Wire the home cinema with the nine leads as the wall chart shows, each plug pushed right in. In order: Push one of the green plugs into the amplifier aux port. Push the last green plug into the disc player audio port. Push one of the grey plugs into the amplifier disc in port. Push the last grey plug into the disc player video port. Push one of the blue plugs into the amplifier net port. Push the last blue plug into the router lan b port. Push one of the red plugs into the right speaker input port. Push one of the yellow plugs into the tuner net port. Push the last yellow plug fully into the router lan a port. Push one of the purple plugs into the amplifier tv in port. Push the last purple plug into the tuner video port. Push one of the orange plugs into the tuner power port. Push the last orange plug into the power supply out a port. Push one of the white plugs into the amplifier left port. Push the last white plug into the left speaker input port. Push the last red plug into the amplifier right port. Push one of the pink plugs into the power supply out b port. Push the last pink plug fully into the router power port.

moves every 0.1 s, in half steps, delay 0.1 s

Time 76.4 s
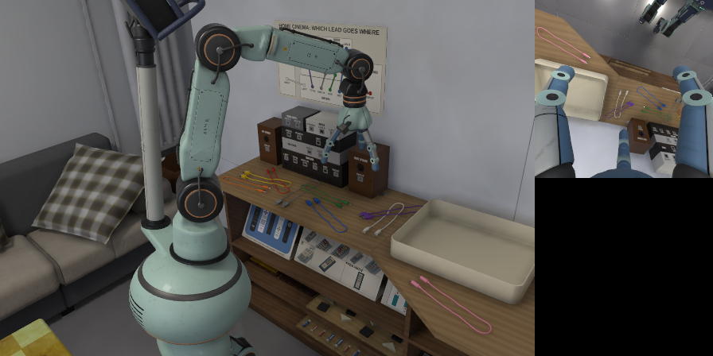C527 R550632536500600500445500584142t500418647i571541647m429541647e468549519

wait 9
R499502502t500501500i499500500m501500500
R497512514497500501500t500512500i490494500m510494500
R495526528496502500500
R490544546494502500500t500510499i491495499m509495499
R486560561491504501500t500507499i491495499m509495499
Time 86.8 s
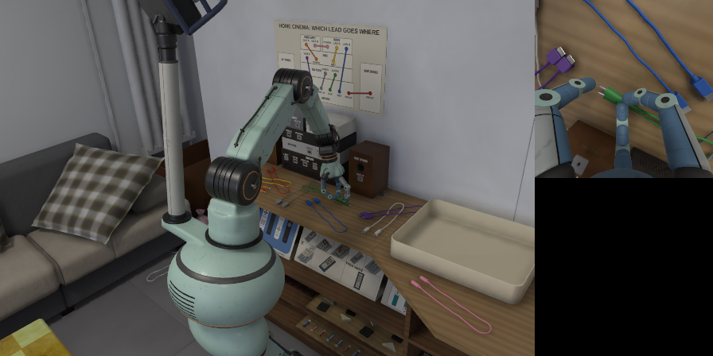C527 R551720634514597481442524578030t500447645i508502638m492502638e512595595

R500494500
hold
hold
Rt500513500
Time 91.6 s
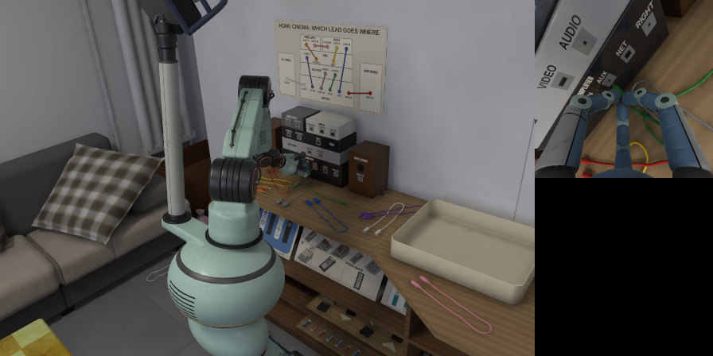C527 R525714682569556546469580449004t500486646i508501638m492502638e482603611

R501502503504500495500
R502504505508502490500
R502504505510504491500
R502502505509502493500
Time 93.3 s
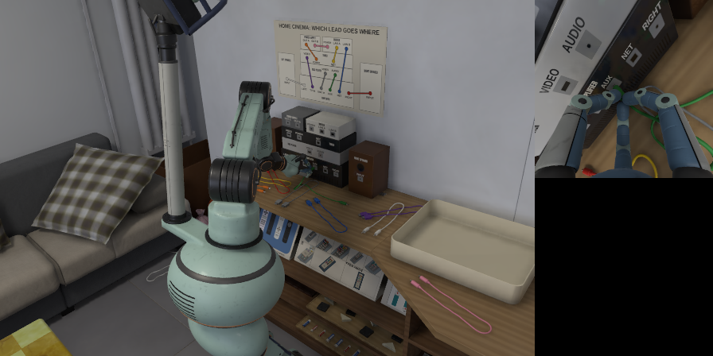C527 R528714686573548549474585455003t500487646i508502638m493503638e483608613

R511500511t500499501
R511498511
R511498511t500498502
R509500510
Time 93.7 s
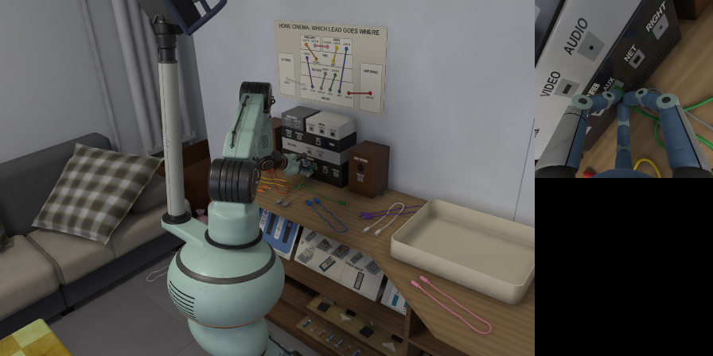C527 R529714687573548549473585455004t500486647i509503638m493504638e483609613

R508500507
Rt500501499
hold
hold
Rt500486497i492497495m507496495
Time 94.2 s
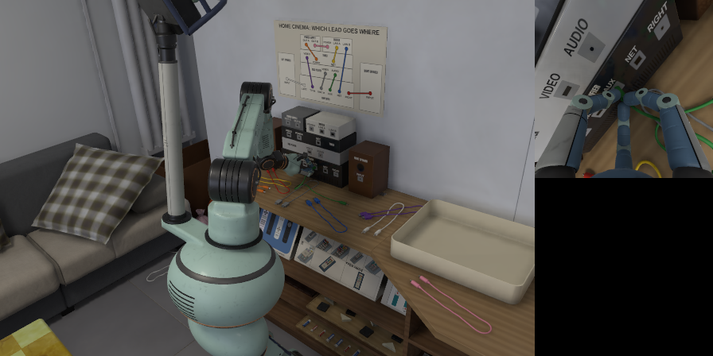C527 R530714687573548549473585455005t500486647i509503638m493504638e483609613

R504498506t500484491
R496490500t500485487
R483478489500502500500t500492489
R476468469499512502500t500501494
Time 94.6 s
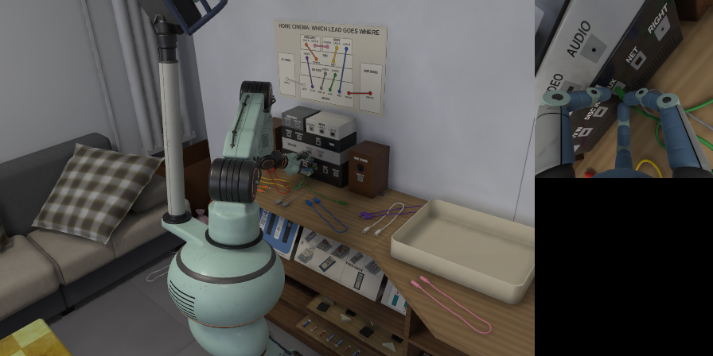C527 R528712686573548548473585455014t500469635i507502637m494503637e482607612

R477462452499522508500
R497474443498534514500t500505499m505499496
R521488444497544518500t500505499
R534498447497548523500t500505500
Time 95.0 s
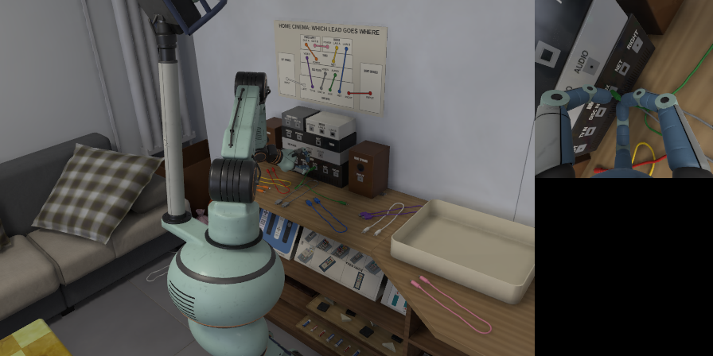C527 R527707676577554534459583461009t500474632i506501636m494501636e480599610

R537500450501548524500t500504500
R537502452503548525500t500503500i497501496m503501497
R538504455503548525500t500503500i511509497m489508497
R537504457504546528500i510509497
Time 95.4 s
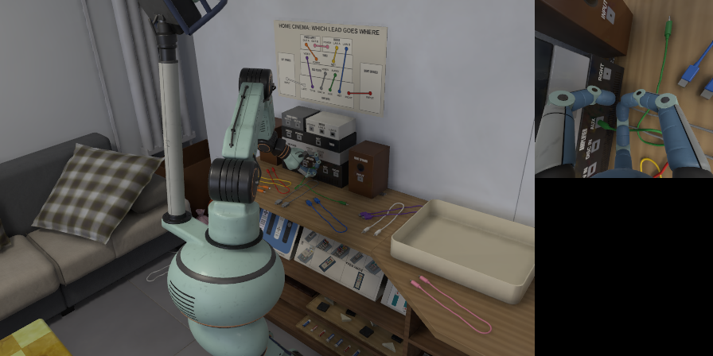C527 R535707665573567508435573481007t500479632i507501635m494502635e484596607

R537502457506544528500
R539500458508544527500
R539502458508544527500
R539502458510544528500
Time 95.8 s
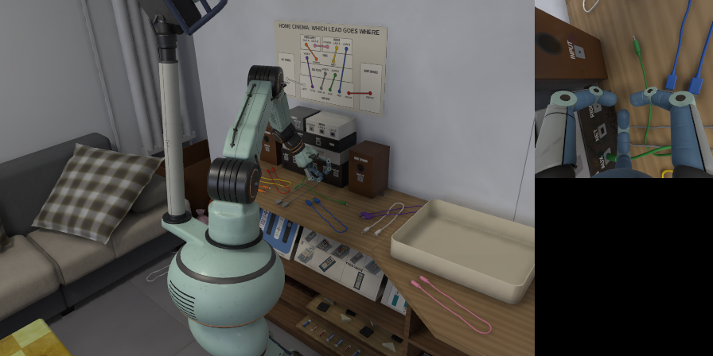C527 R542708655558581490420559510021t500480632i516509633m484509632e492594604

R539502458511544526500
R536504459513542527500
R534508460514540525500
R532512463512536522500
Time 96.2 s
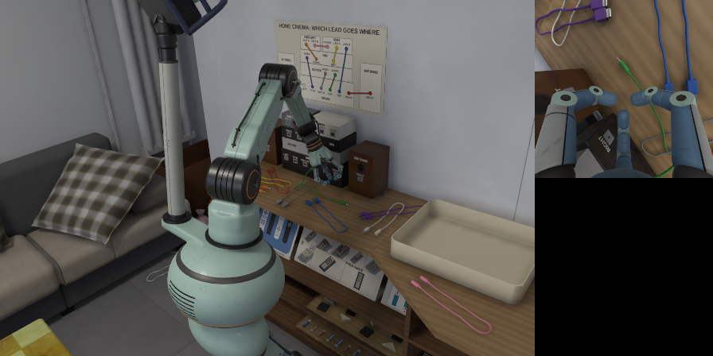C527 R549709646536592483418540541022t500480632i516510633m483509632e502592599

R526516467510532519500
R521528476507524514500
R514538482506518511500
R506538490
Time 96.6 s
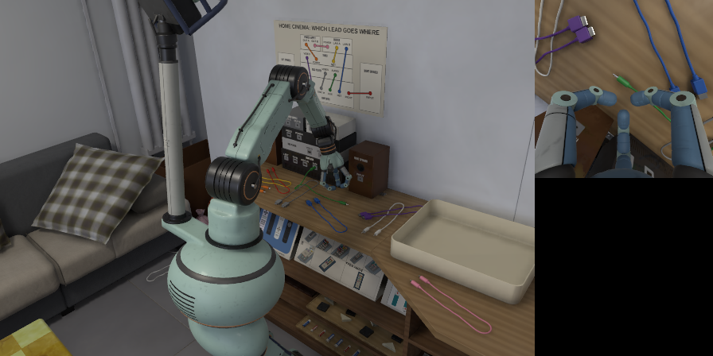C527 R554715639521596484425527560022t500480632i516509633m483509632e510593595

R503532497
R500518500
hold
hold
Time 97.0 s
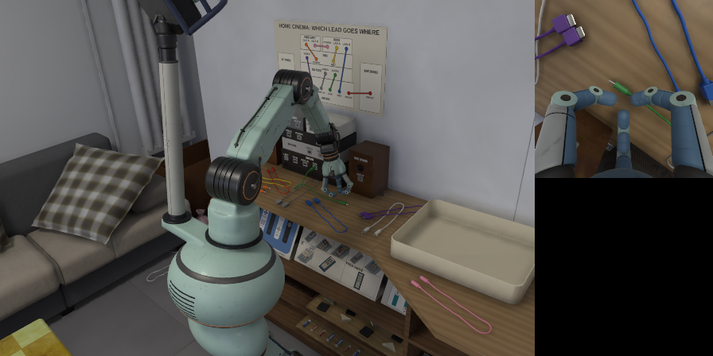C527 R555720638519597484426525562022t500480632i516509633m483509632e513597596

hold
Rt500478508
Rt500475509
Rt500476507
Rt500487503
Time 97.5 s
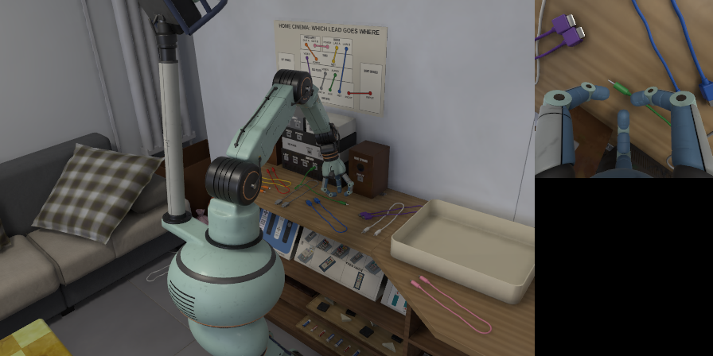C527 R555720638519597484426525562033t500464639i516509633m483509632e512597596

hold
hold
Rt500500499
Rt500501499
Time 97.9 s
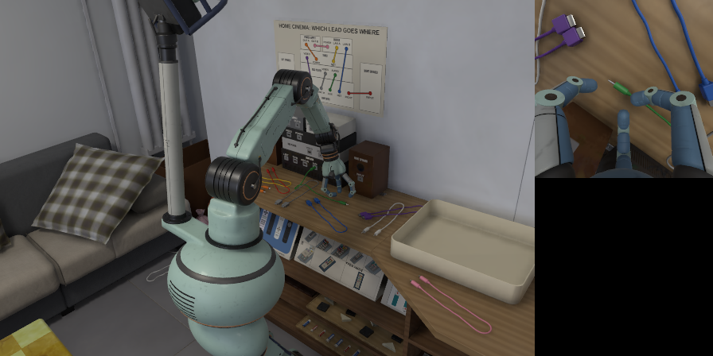C527 R555720638519597484426525562040t500453641i516509633m483509632e512597596

Rt500502499
Rt500502499
Rt500501499
hold
R500502500
R502514501502502501500
R506528500
R506534500
R504532500
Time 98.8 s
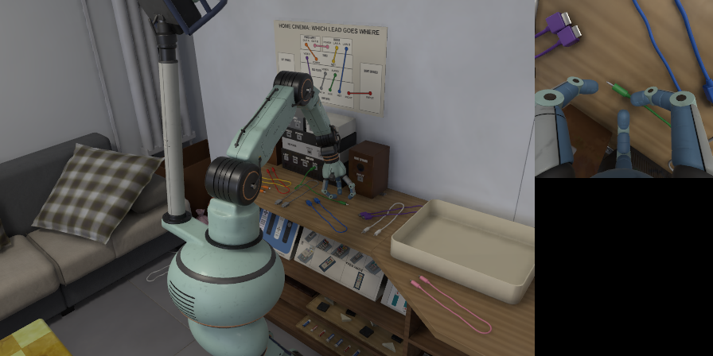C527 R556724638518597485426524563040t500453640i516509633m483509632e514601597

R500526500
R500518500
R500510500
hold
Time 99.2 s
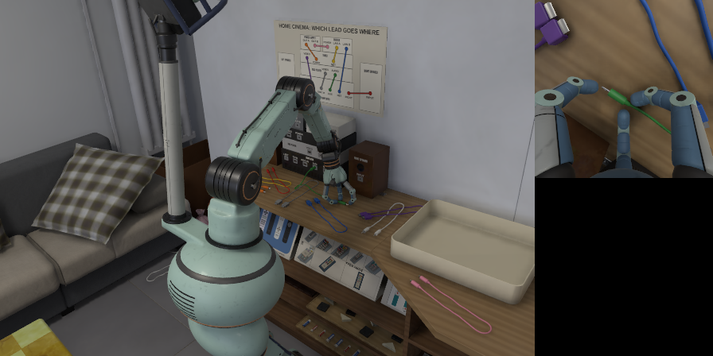C527 R556729638518597485426524563040t500453640i516509633m483509632e515603598

hold
hold
Ri493496502m507496502
hold
Ri493496501m507496501
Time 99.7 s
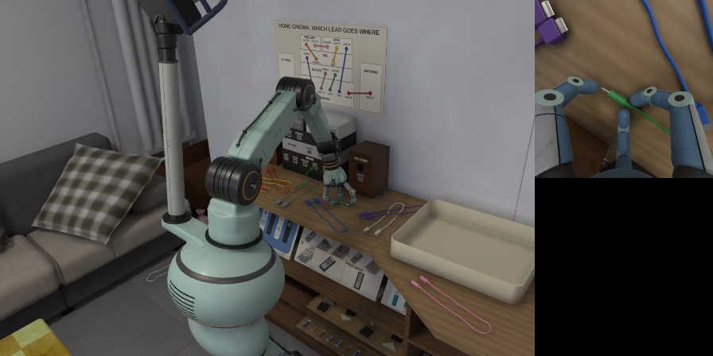C527 R556729638518597485426524563036t500453640i514508634m486508634e515604598

Ri491495498m509495498
Ri491494496m510495496
Ri490495496m510496496
Ri489496494m512497494
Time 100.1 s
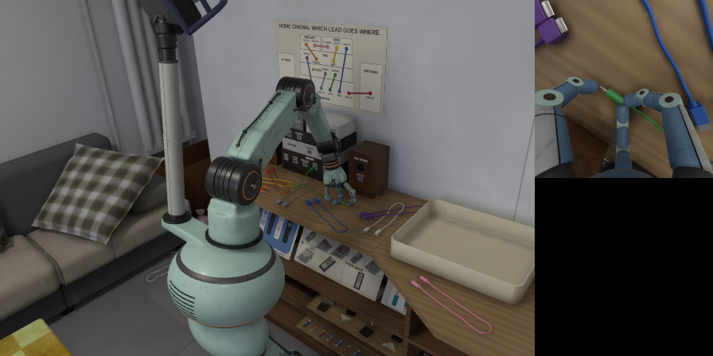C527 R556729638518597485426524563027t500453640i509503635m492502635e515604598

Rt500499501i489497495m511499495
hold
Ri489498494
Rt500499501m511499494
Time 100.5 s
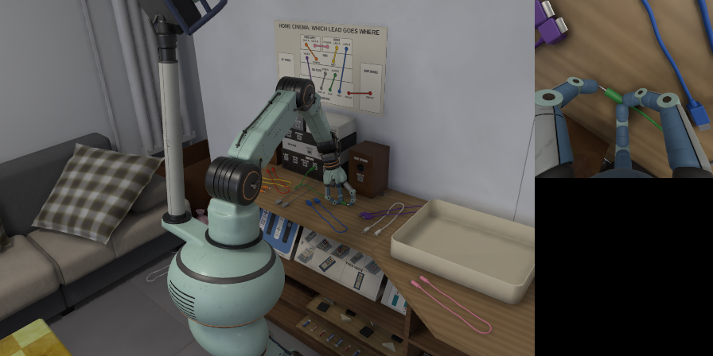C527 R556729638518597485426524563027t500452641i508502636m492501635e515603598

hold
R500498500
R500488500
R502474501
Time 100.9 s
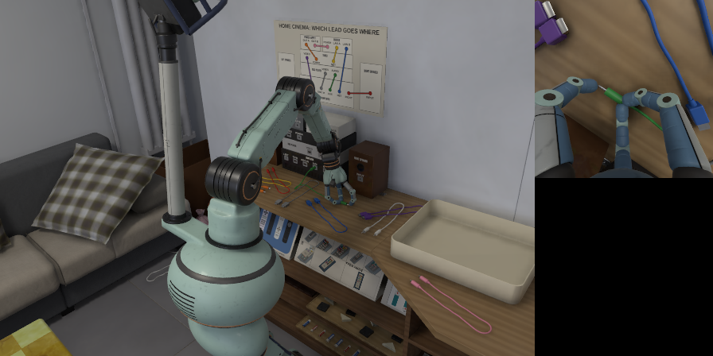C527 R556728638518597485426524563027t500451642i508502636m492501636e514603598

R502462501
R501456498
R501458498
R500468500
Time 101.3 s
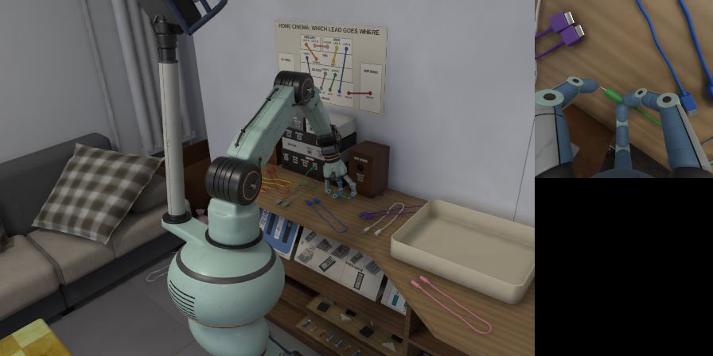C527 R556720638519597485426524563027t500451642i508502636m492501635e513598596

R500484500
hold
R500500500
hold
Rt500504499
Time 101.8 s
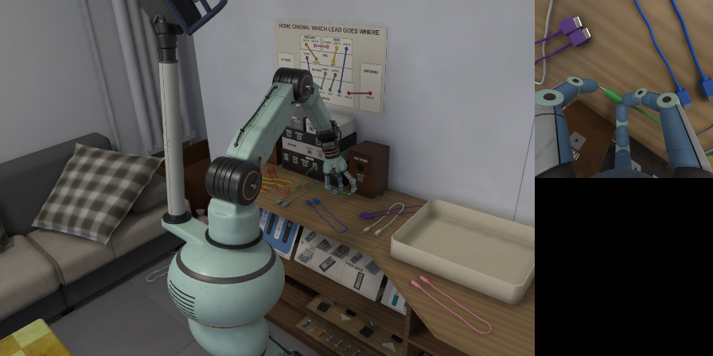C527 R556717638518597485426524563027t500451642i508502636m492501635e513595595

Rt500522498
Rt500520501
Rt500521499
Rt500522495
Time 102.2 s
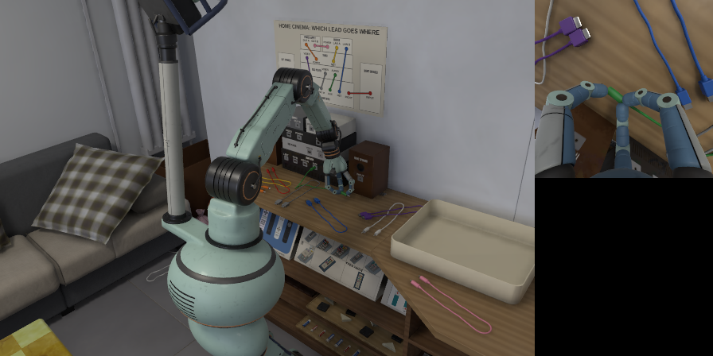C527 R556717638518597485426524563016t500468642i508502636m492502636e513595595

Rt500523492
Rt500523492i488495492m511496493
Rt500523491
Rt500522491i488491491m511492492
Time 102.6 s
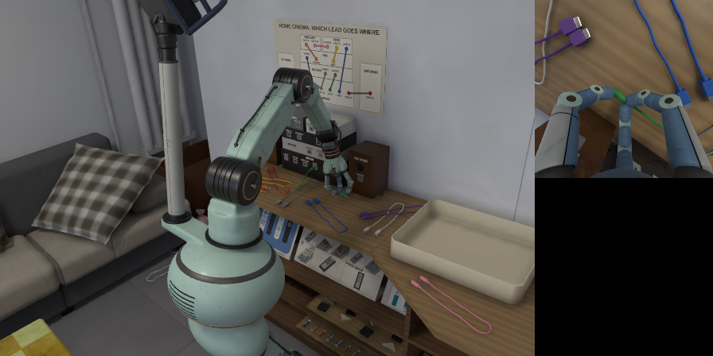C527 R556717638518597485426524563013t500477645i509507638m492507637e513595595

hold
hold
hold
Rt500510501
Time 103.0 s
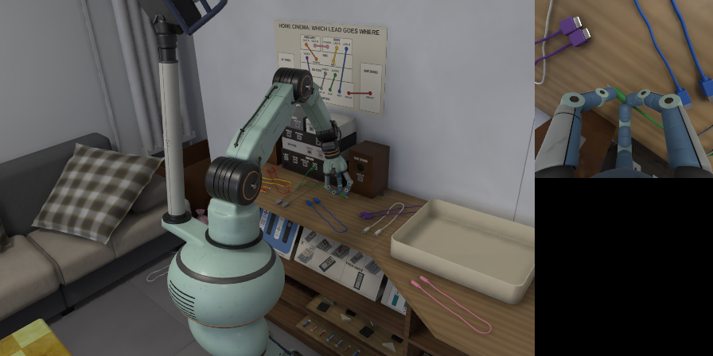C527 R556717638518597485426524563012t500480645i509506638m492507638e513595595

Rt500509502
Rt500508503
Rt500511499i488496492m511496492
Rt500510497i488498493m512498493
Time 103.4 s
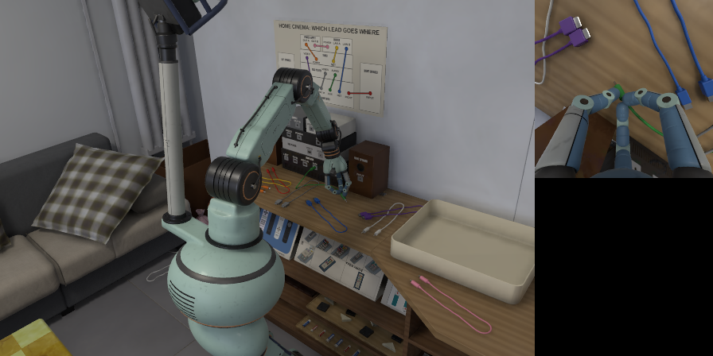C527 R556717638518597485426524563005t500485649i508502637m492502637e513595595

Rt500508494
hold
hold
hold
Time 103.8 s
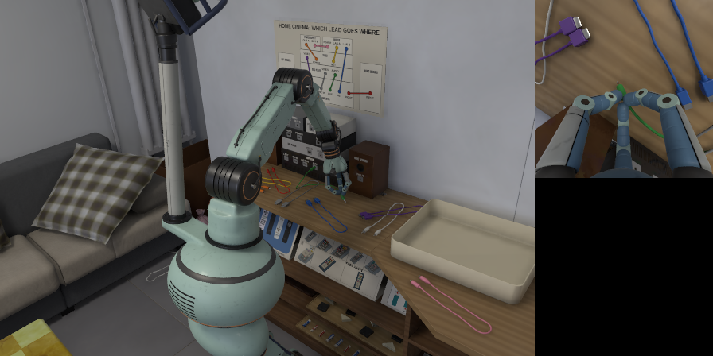C527 R556717638518597485426524563003t500489646i508503638m492503637e513595595

hold
R497484501498498499500
R494470504497494497500
R487468512493484491500
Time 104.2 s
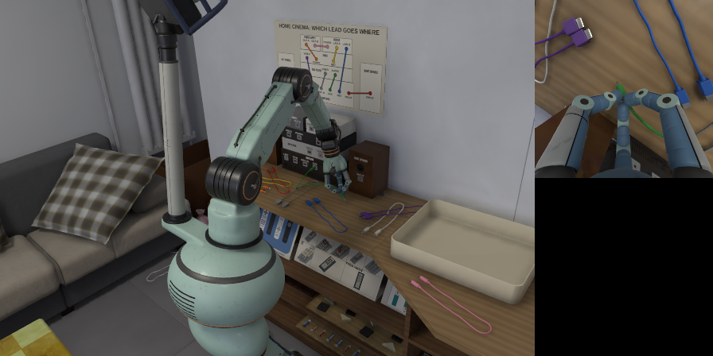C527 R555714639520597484425525561003t500489646i508503638m492503637e511593594

R481474516487476484500
R474480522486468477500
R469484524485462474500
R467486523483458474500
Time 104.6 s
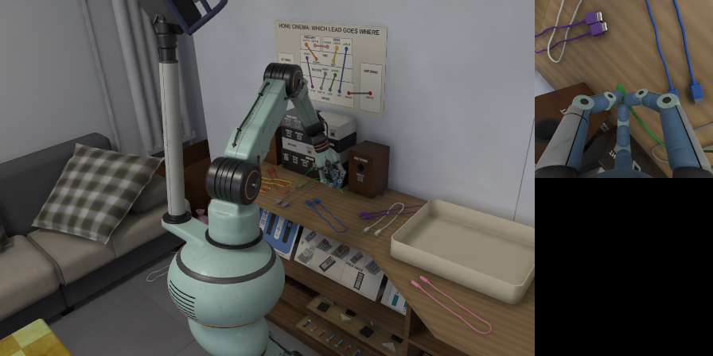C527 R551710642535592481419540543003t500489646i508503638m492503637e506592596

R469488524483458472500
R469490524486458471500
R469490524486458471500
R468488526487458473500
